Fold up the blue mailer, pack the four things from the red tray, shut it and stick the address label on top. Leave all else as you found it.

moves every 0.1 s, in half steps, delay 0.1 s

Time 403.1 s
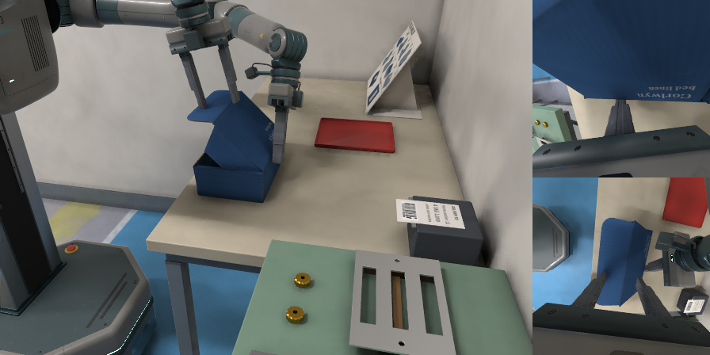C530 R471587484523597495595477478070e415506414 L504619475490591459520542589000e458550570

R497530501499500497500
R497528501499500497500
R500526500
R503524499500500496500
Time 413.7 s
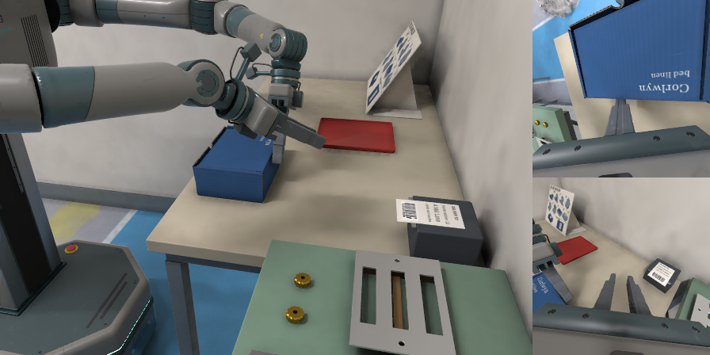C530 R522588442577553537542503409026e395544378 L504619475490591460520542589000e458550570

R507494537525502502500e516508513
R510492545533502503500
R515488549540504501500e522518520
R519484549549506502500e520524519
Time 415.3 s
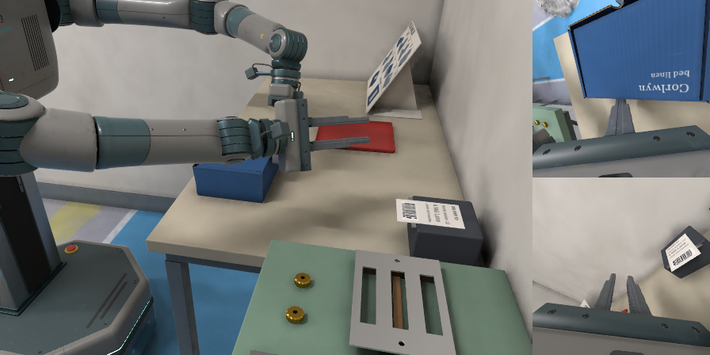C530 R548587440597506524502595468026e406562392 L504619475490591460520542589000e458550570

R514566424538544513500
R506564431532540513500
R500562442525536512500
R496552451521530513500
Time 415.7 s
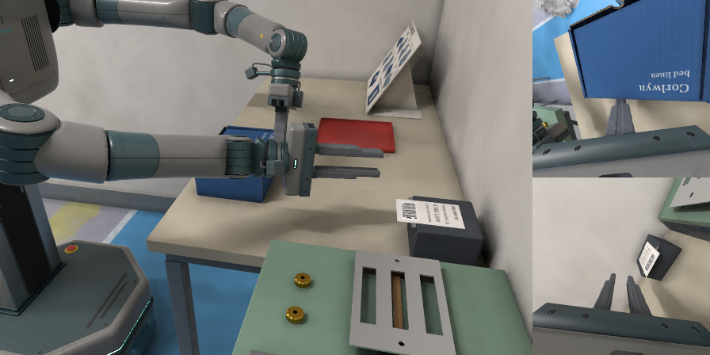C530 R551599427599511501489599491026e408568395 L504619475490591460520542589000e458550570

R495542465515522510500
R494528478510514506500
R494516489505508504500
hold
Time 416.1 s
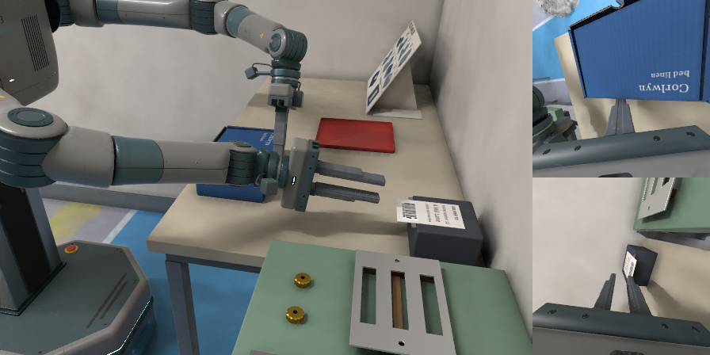C530 R550606421598517489483599502026e408569397 L504619475490591460520542589000e458550570

hold
R499496502
hold
hold
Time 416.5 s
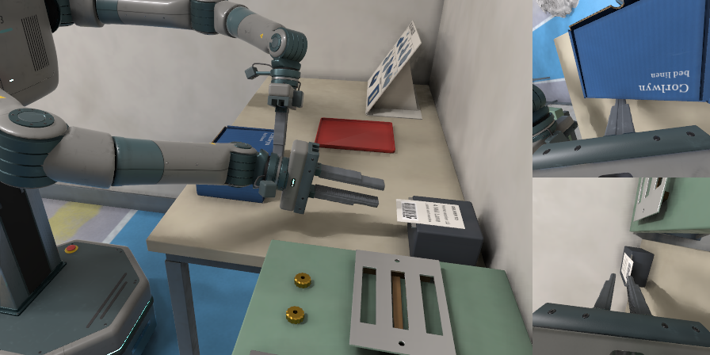C530 R550606420598518488482598502026e408569397 L504619475490591460520542589000e458550570

R503506499
R510518497
R516528498
R520528497
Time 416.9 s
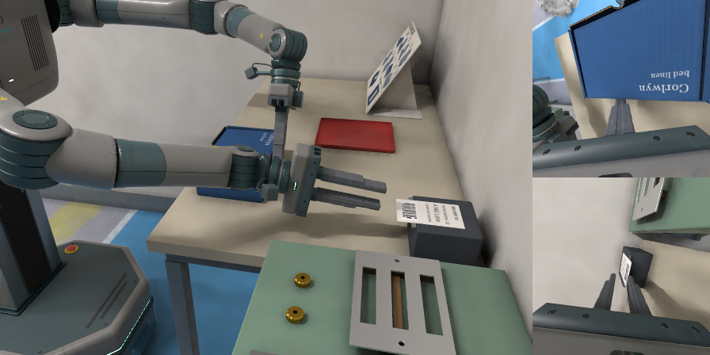C530 R552609420598518489482598502026e409571399 L504619475490591460520542589000e458550570

R522522498
R522516498
R524508499
R527504498
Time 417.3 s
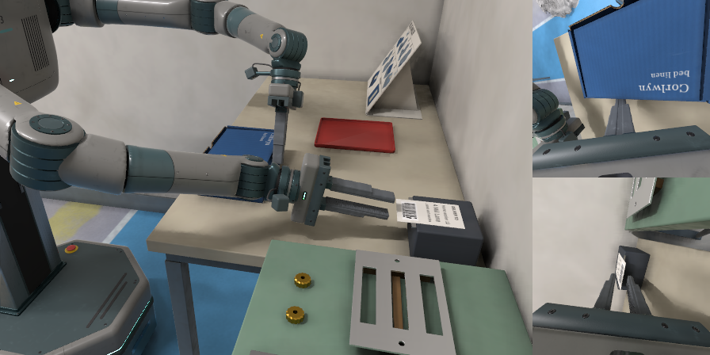C530 R556613419598518489482598502026e412574405 L504619475490591460520542589000e458550570

R527502498
R527500498
R520500497
hold
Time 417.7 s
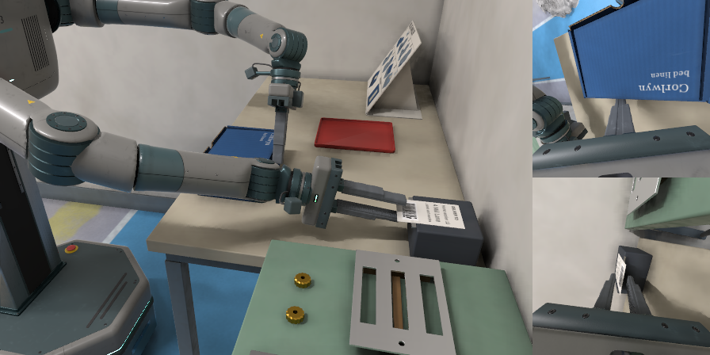C530 R562614418598518489482598502026e415576411 L504619475490591460520542589000e458550570

hold
R497496501500500500474
hold
hold
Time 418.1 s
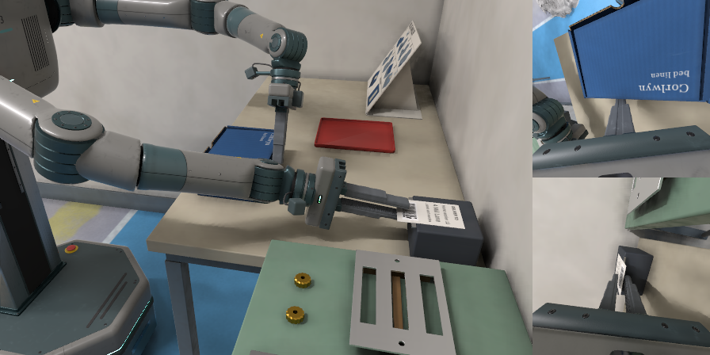C530 R562613418598517489483598502001e416576412 L504619475490591460520542589000e458550570

hold
hold
R495502502497500501500
hold
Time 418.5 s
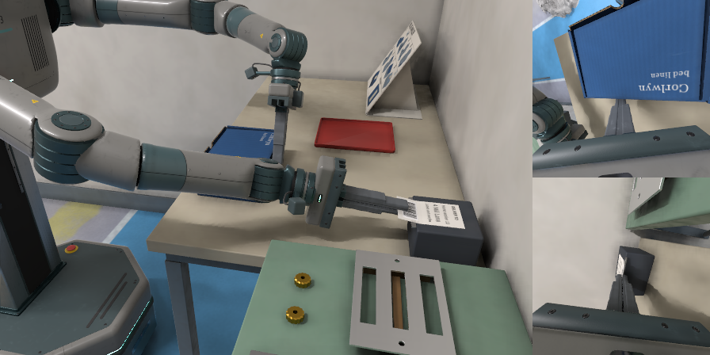C530 R562613418598517489483599503000e415576412 L504619475490591460520542589000e458550570

hold
hold
R497496503
R497492503
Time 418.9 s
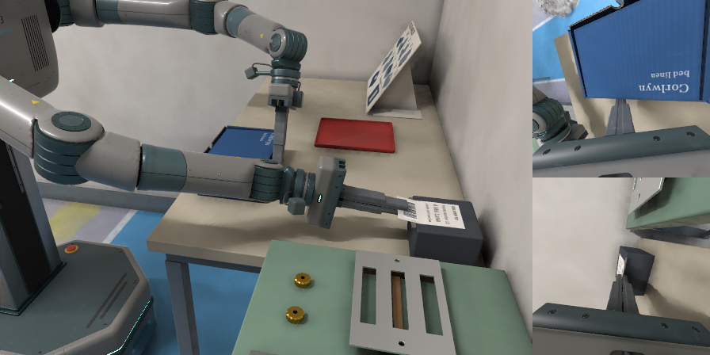C530 R562613418598517488483599503000e415576412 L504619475490591460520542589000e458550570

R499486502
R499480502
R499476502
R502476501
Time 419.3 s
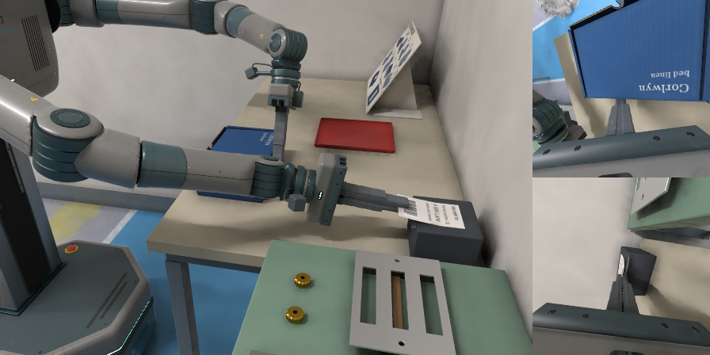C530 R562611418598517488483598503000e416574411 L504619475490591460520542589000e458550570

R502476501
R502476501
R502476501
R502476501
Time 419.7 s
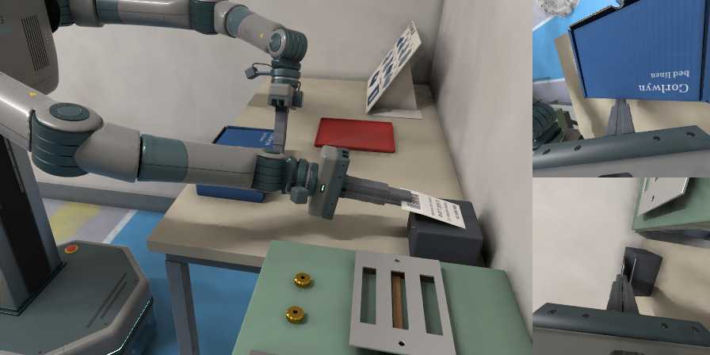C530 R563608418598518488483598502000e416571410 L504619475490591460520542589000e458550570

R503474499
R503474499
hold
R499490502
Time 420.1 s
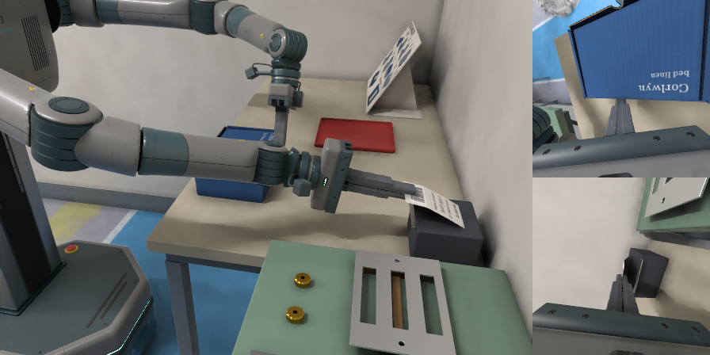C530 R564604418598518488483598502000e417569410 L504619475490591460520542589000e458550570

hold
hold
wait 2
R496494500
hold
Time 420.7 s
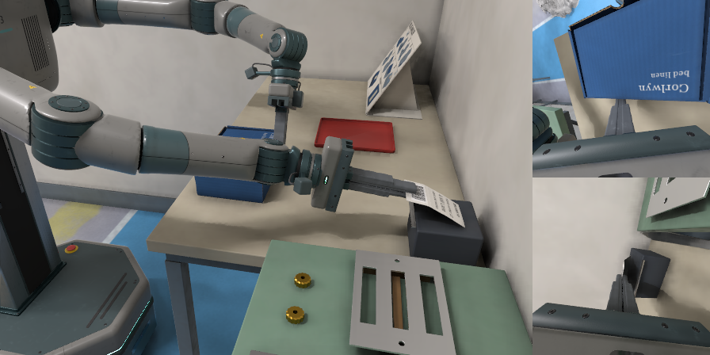C530 R564604418598518488483598502000e417569410 L504619475490591460520542589000e458550570

hold
hold
R500486500
R502476501
R504470501
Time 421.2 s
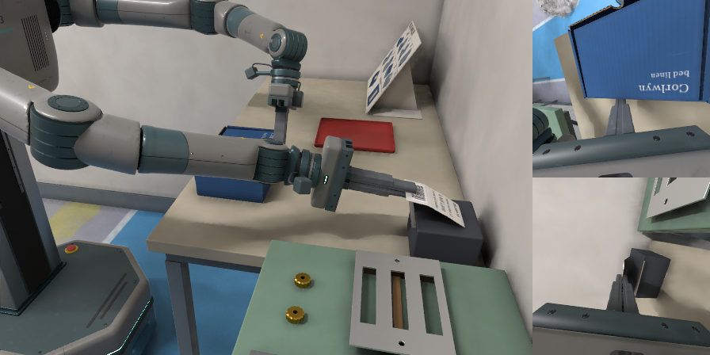C530 R564603418598518488483598502000e417568410 L504619475490591460520542589000e458550570

R502470501
R499470502
R495468502
R490466504
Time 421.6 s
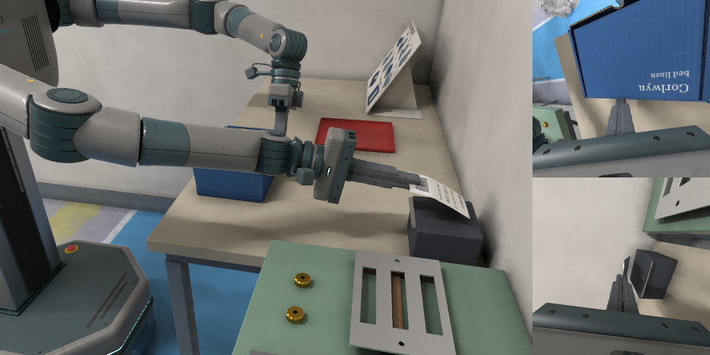C530 R565598418598518488483598502000e417564409 L504619475490591460520542589000e458550570

R488468504
R488478502
hold
hold
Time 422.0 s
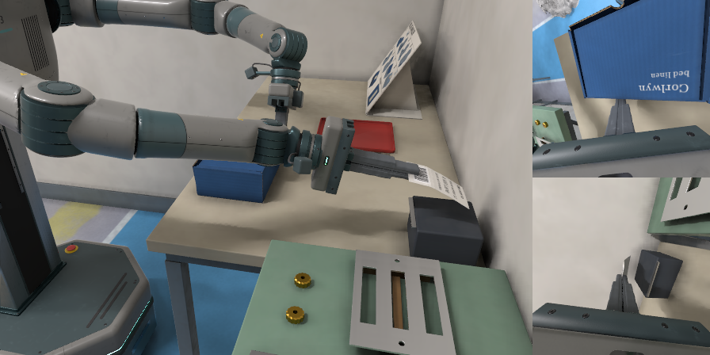C530 R564594418598518488483598502000e416561406 L504619475490591460520542589000e458550570

hold
R459496510 L499482502
R422498518 L502466501
R393498524 L502454501
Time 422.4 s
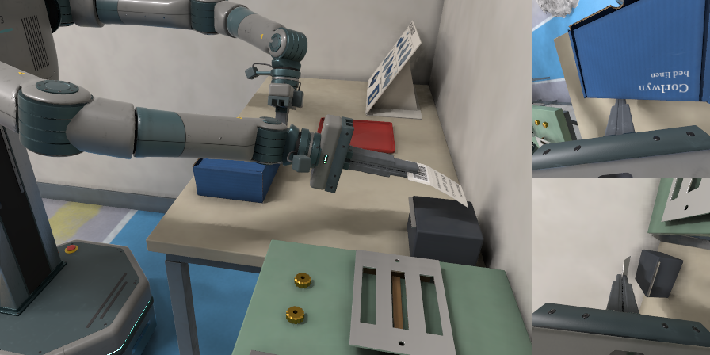C530 R561594419598518488482598502000e413561401 L504618475490591459520542589000e458549570

R390498527 L502454501
R392496532e450502437 L501460503
R393496535 L501466503500504500500
R393498535 L499474504501516496500
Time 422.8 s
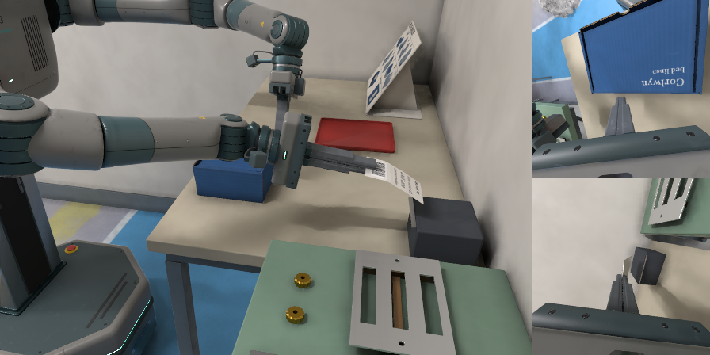C530 R541593423598518488483598502000e403561388 L505611475490591460520542589000e458546569

R394498533e457504457 L499474502503528493500
R395498531 L497480503506538490500
R397498530 L497482503506542490500
R398498532e464506471 L497484503507542488500
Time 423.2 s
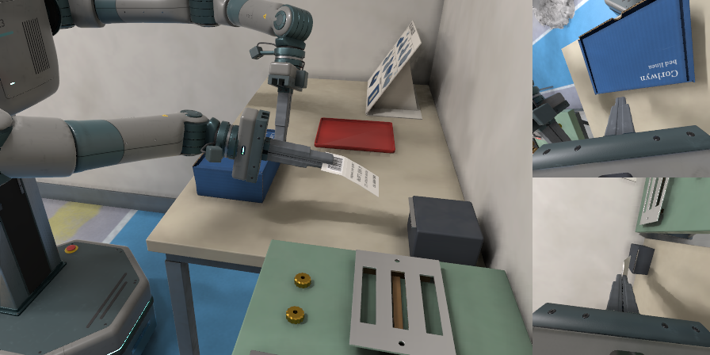C530 R523593429598518488483598502000e395562380 L505607475488592464537538585000e457544564

R399498537 L497484503507542488500
R398498543 L496484505507542488500
R396500549500502500500e484514491 L494484504507542488500
R400502556 L494486504507542488500
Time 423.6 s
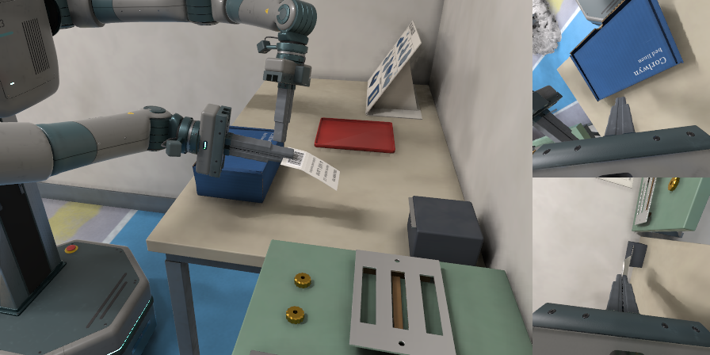C530 R505593435598518488482598502000e390563376 L505604476486595471560532573000e456541558

R402504562 L494488504506542490500
R407506566e511526515 L494488504506542490500
R411506570 L492488503507542488500
R422504574 L491488505507542488500
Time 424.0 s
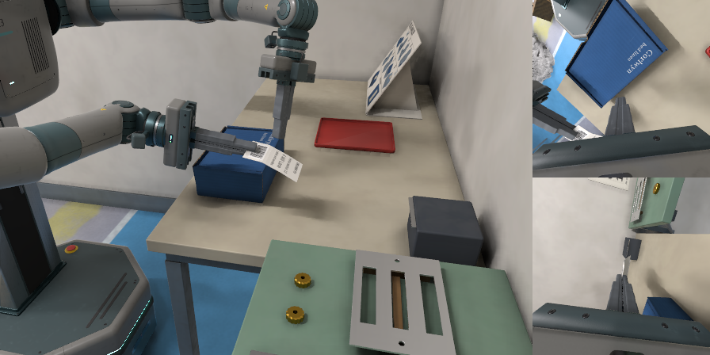C530 R488594445598518488482598502000e390567377 L504603476485597479579524556000e455539552

R432506583500502500500 L491488505507542488500
R445510594e559542567 L491490505506542490500
R455514605 L491492505507542488500
R469518604 L489494506507542488500
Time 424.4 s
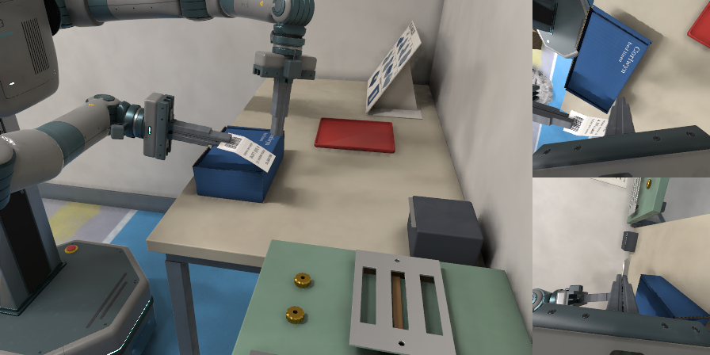C530 R477596459598518487482598503000e399574387 L503601476488598486592516535000e454537549

R481516596e560540587 L487492506507542488500
R491514581 L487492506506540490500
R499510566 L487492506506542490500
R502508553 L485496505508542490500
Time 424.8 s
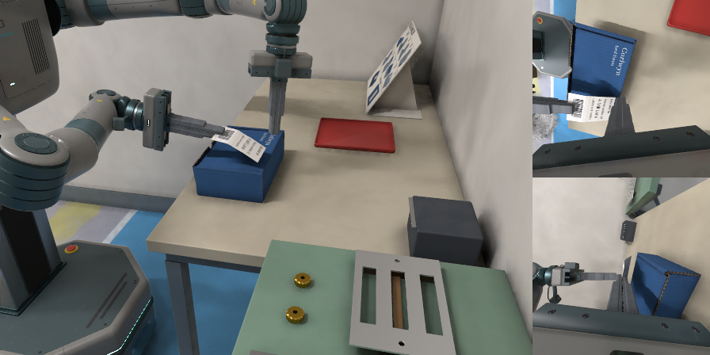C530 R474599475598518487482598503000e408581401 L501600477492599493599508511000e454535549

R502506544 L486496507509542489500
R501506535 L485496505507542488500
R500504526 L485496505506540490500
L488496504503528493500
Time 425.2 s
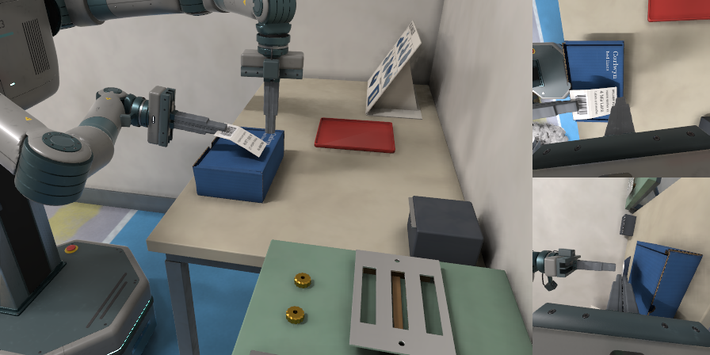C530 R474601482598518487482598503000e411583408 L499600477498600499599501485000e454533550

hold
R499498504
Re502492501
hold
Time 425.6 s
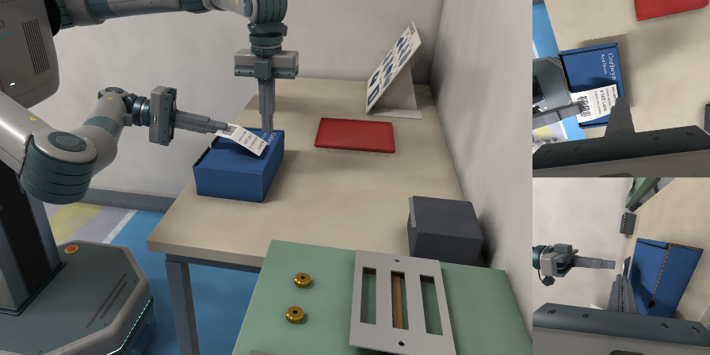C530 R474601483598518487482598503000e412583408 L498600478501600500597499476000e454533551

hold
hold
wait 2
R500500500
hold
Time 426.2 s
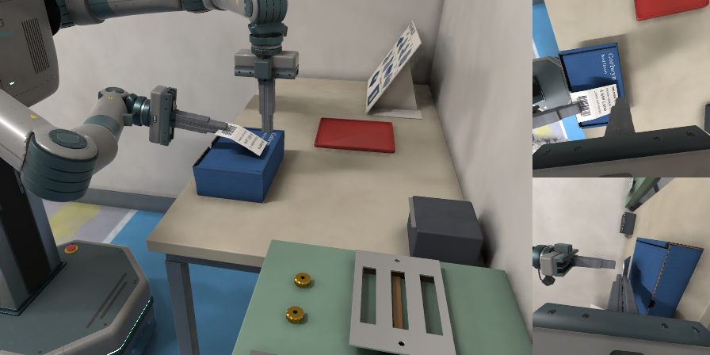C530 R475601484598518487482598503000e412583408 L498600478501600500597499476000e454533551

hold
hold
R499504502 L490504504
R499510502 L483510506
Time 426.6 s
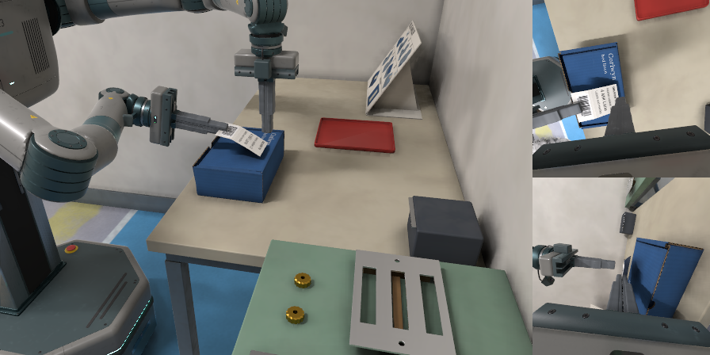C530 R475601483598518487482598503000e412583408 L498600478501600500597499476000e454533551

R499516504 L479516509
R499518504 L480518507
R497518503 L485520505
R495518502 L488520504
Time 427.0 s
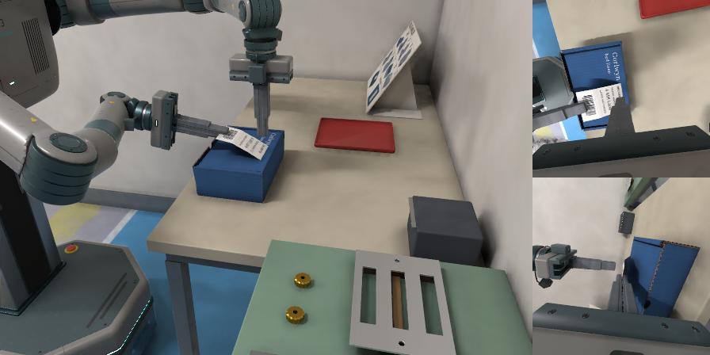C530 R475605484598518487482598503000e411585409 L495603479501600500597499476000e455534554

R490516503 L490520504
R488516504 L490520504
R488514504 L490520503
R490514503 L491520501
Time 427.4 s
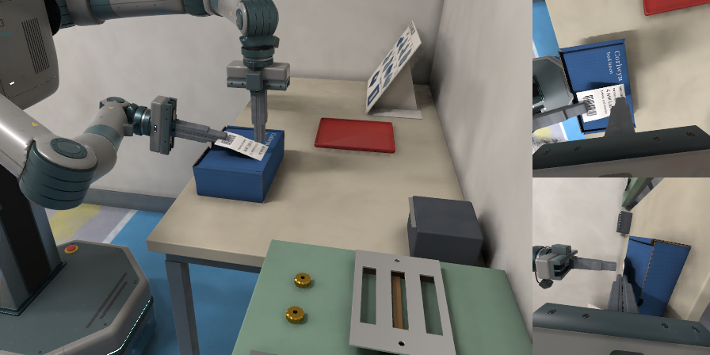C530 R473608484598518487482598503000e410587409 L493607479501600500597499476000e456536556

R493514501 L493520501
R495514502 L495520502
R497510503
L497506501
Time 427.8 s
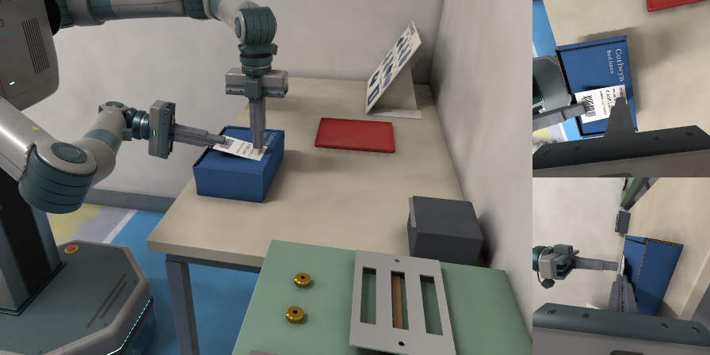C530 R473610484598518487482598503000e409589409 L493611479501600500597499476000e456538556

hold
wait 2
L497502501
L497506501
L499510502
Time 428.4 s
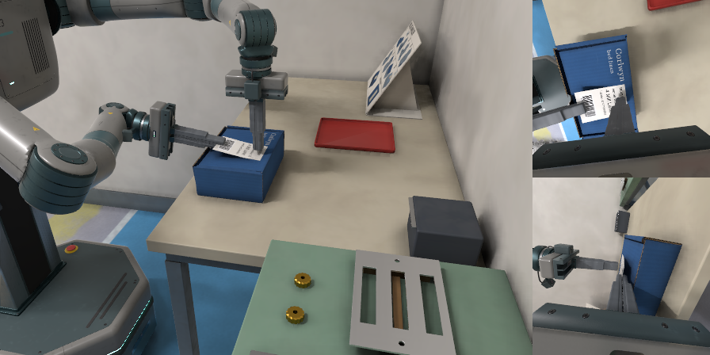C530 R473611484598518487482598503000e409589410 L493611479501600500597499476000e456539556

L499512502
L501512503
L499510502
R498496499 L499506502
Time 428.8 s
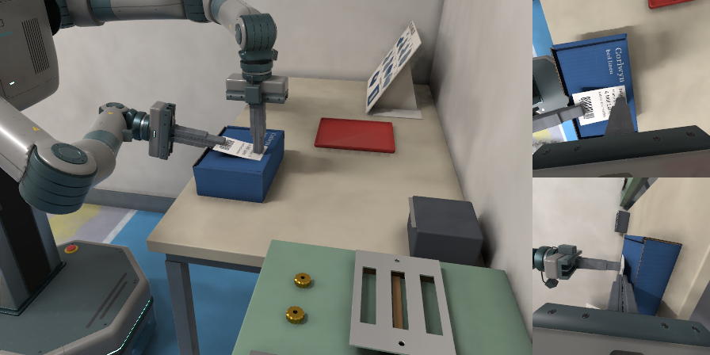C530 R473611484598518487482598503000e409589409 L493614479500600500597500476000e456540556

R498494499500500500514
R497492501500500500509
R499492502
R499494502
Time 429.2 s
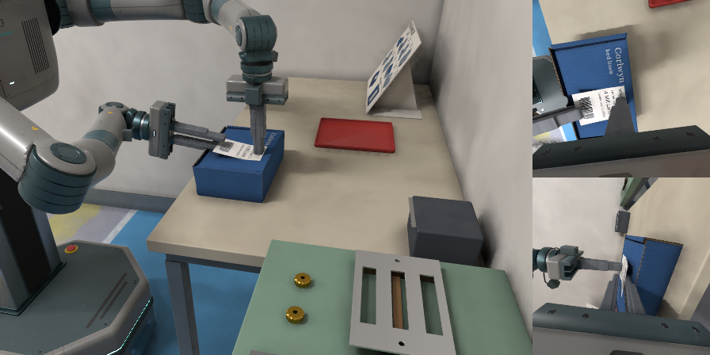C530 R473610484598518487482598503008e409589409 L493614479501600500597499476000e456540556

R497496501
R488496502e504496501
R477496504
R467496506
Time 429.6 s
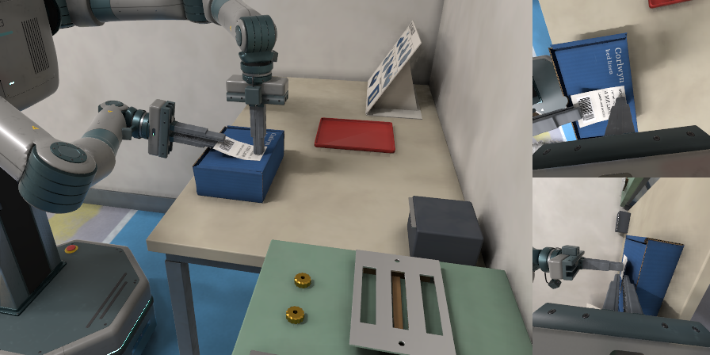C530 R472609484598518487482598503008e410588410 L493614479501600500597499476000e456540556

R465496507
R465496505
R467494506e490522504
R465494505e485530505
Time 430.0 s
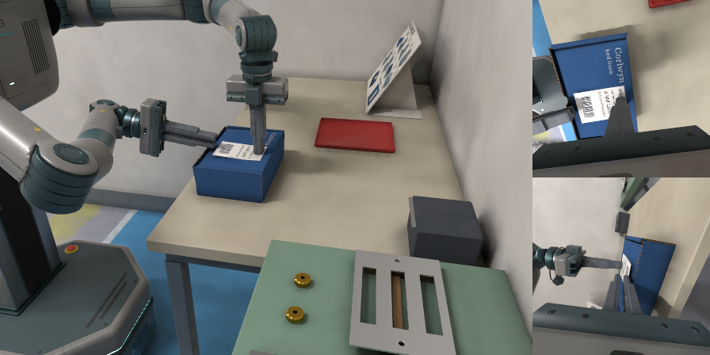C530 R466609485598518487482598503008e409591411 L493614479501600500597499476000e456540556

R466496504
R475496503e488522502
hold
hold
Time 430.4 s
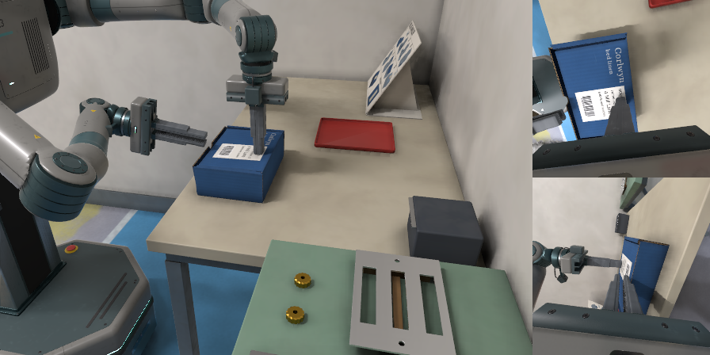C530 R461608486598518487482598503008e407595411 L493614479501600500597499476000e456540556

hold
R496508500e490514498
R491516501e482526497
R488524502e474536496
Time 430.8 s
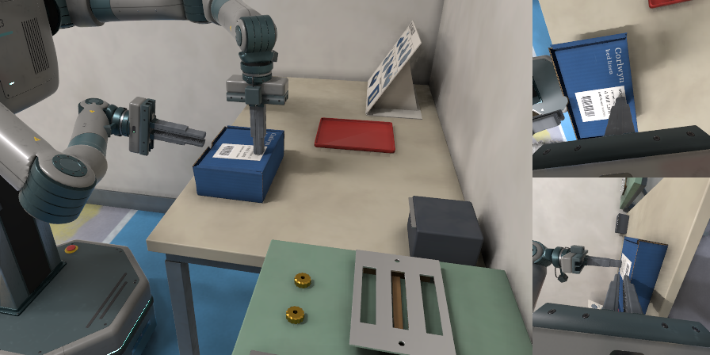C530 R460609486598518487482598503008e406597411 L493614479501600500597499476000e456540556

R490526503e471536497
R495528502e471536497
R500530500e471536497
R504534500e465540495
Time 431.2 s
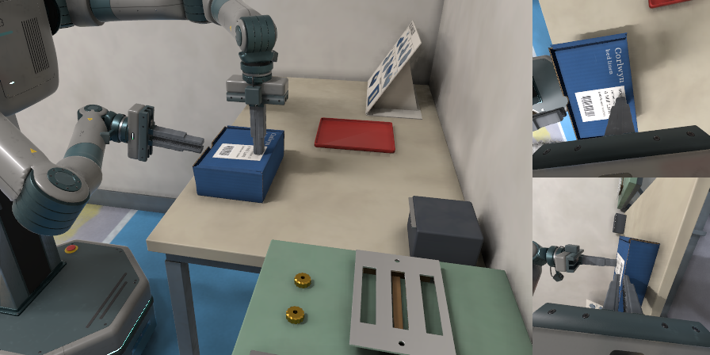C530 R459614486597518487482598503008e401604411 L493614479501600500597499476000e456540556

R506532500e461542495 L497502501
R504522500 L488502504
R500510500 L478504506
L470504510
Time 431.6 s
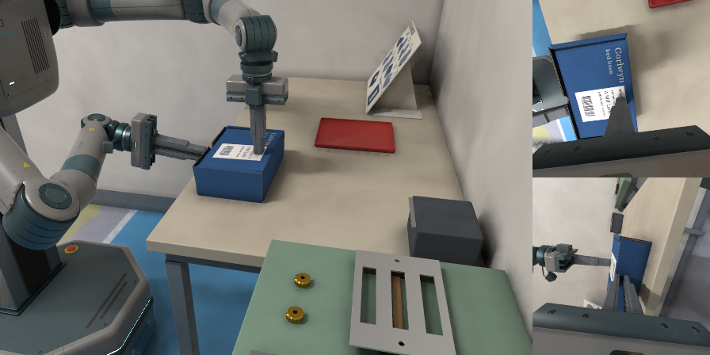C530 R460619486598518487483598503009e396609410 L492614479501600500597499476000e456540557

L468502511
L466502510
L467502508
L475502507
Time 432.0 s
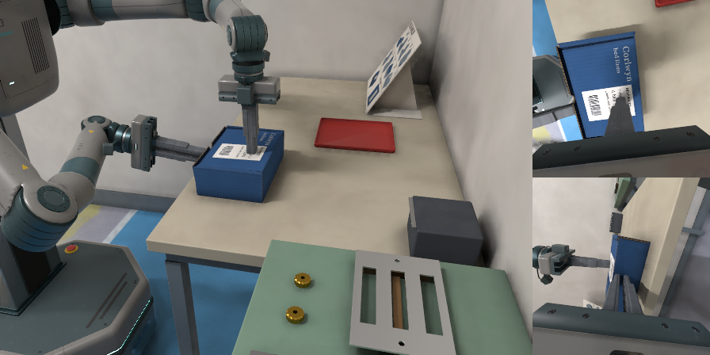C530 R460619486598518487483598503009e396609410 L488614480501600500597499476000e457539560

hold
hold
hold
hold
L488500504
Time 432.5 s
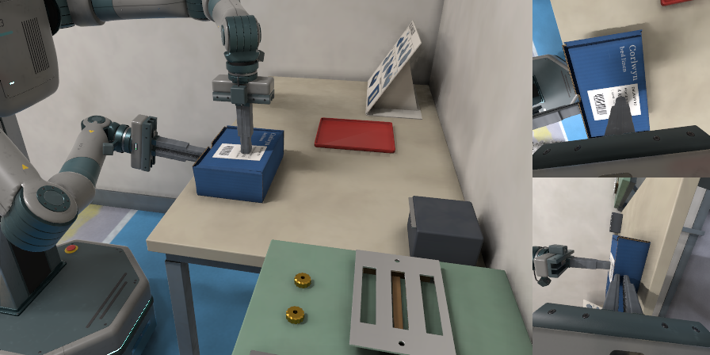C530 R460619486598518487482598503008e396609410 L486614481501600500597499476000e457539561

L478502506
L468502509
L466502510
L464502509
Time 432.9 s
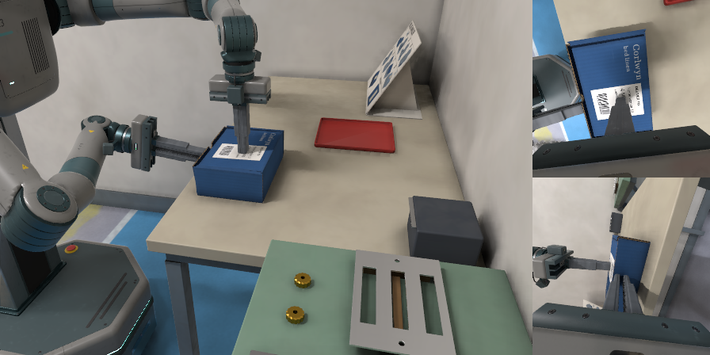C530 R460619486598518487482598503008e396609410 L482614482501600500597499476000e457539563

L467502508
L467502508
L467502508
L466504510
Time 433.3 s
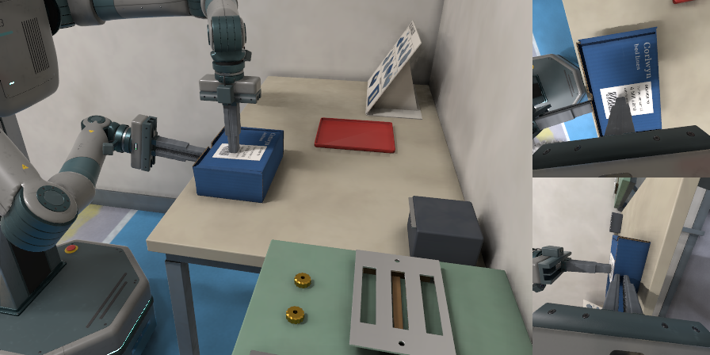C530 R460619486598518487482598503008e396609410 L477615483501600500597499476000e457539566

L466504510e500496504
L466504510
L466502510
L474502507
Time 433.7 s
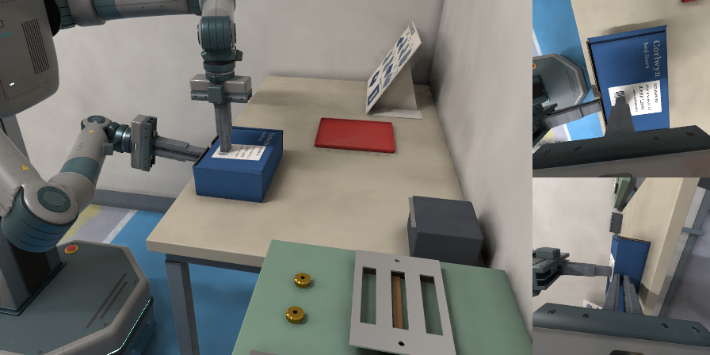C530 R460619486598518487483598503009e396610410 L472615484502600500597498476000e457537568

L485502505
hold
hold
hold
R492498503e493510501 L497488501
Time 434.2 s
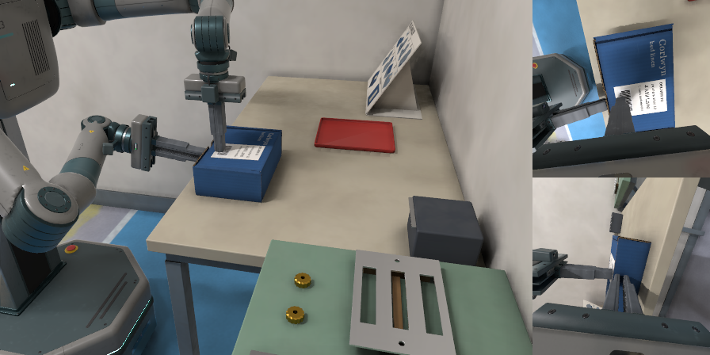C530 R460619486598518487483598503008e396610410 L470615485501600500597499476000e457537568

R484498507 L497476501
R480494507e481524505 L497460501
R481488505498500499505e481522505 L499450502500500500510
R488482502e481520503 L505444504
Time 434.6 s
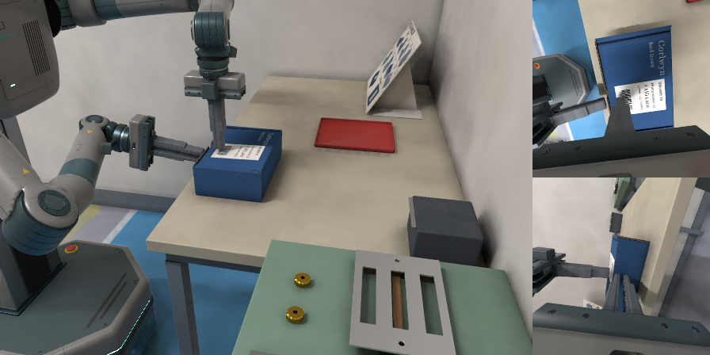C530 R458619486597518487482598503008e393614411 L469611485501600500597500476000e457534569

R494472500501500498503e487512501 L513442512500500500512
R498458495e487512499 L522440520
R497446490500500500504e486512497 L529436525500500500510
R499438487e486514498 L534438527
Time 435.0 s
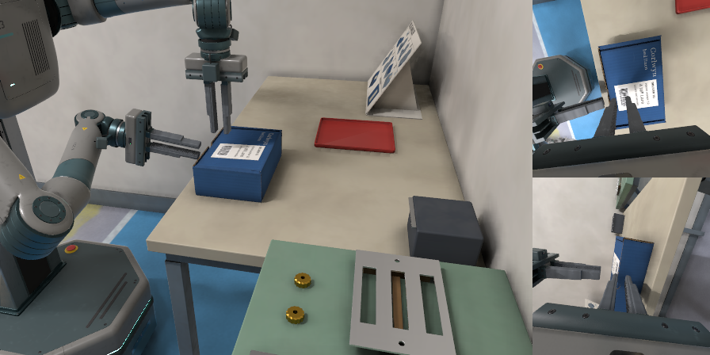C530 R457614486598518487483598503021e391616412 L472601487501600500597499476030e456529571

R499436480498500499513e486510497 L534442527500500500513
R505436467 L533448526
R511438451501500498513 L527454524500500500514
R521440427 L525458523
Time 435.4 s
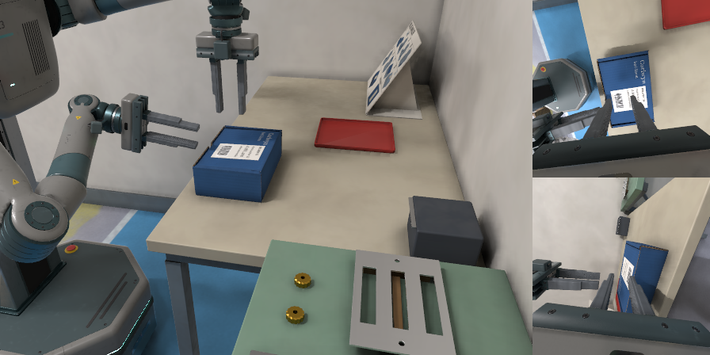C530 R458603482597518487482598502046e390615409 L478591491500600500597500476056e456524574

R526442409501500498513 L523462522501500498513
R527444395 L523466522
R526448392500500500517e457426392 L521466522500500500513
R525456396 L522468520
